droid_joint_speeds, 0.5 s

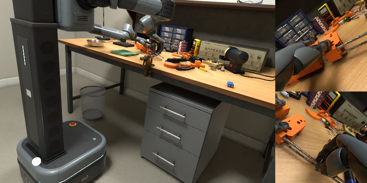R joints 63 59 -66 92 -134 78 -96, 616 -197 795, -1 0 -100, 85 -53 -1, 1, tips 17 37 123, 24 55 124, 6 54 124, -13 53 121. L joints 50 24 -64 77 12 -44 61, 693 -41 762, 26 -13 -96, -91 31 -28, 49, tips 73 -85 86, 34 -146 93, 6 -156 97, -22 -148 93. Torso joints 555. Camera -539 -928 1044, 75 55 -38, 62 -78 10

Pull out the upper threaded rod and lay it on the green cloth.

[-0.09, 0.27, 0.01, 0.22, 0.04, -0.08, 0.00, 1.00, 0.002, 0.000, 0.000, 0.000, 0.000, 0.000, 0.000, 0.000, 0.000, 0.000, 0.000, 0.000, -0.01, 0.01, 0.00, 0.00, 0.00, 0.01, 0.00, 0.42, -0.003, -0.003, 0.000, 0.000, 0.000, 0.000, 0.000, 0.000, 0.000, 0.000, 0.000, 0.000, 0.000]
